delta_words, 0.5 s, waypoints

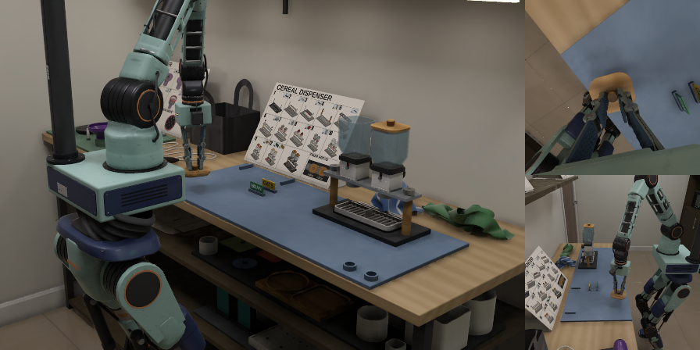R -199 571 1911, 1 100 0, 93 -1 37, 21. Base. Camera 669, 0 30 95, 100 -1 0

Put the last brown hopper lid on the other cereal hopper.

R right 126 up 121 near 68 cw 28 close 4 B500500500
